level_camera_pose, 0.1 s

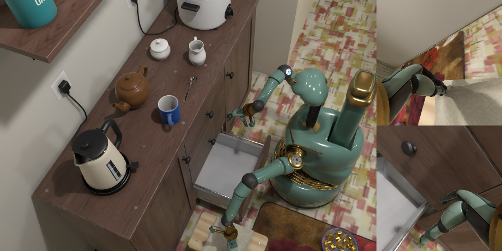R 92 1664 1086, 0 100 0, -91 0 42, 81, tips 13 -10 103, 18 89 104, 3 90 105. L 29 1868 485, 0 100 0, -30 0 96, 0, tips 11 -37 105, 18 -39 105, 4 -36 104. Camera 2068, -8 84 54, 100 10 0
R523916522500600500409500542081t500500500i500500500m500500500 L507967371500600500470500596000t500500500i500500500m500500500

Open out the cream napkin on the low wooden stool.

L507964373500600499475501597000t506468483i498519490m500507495
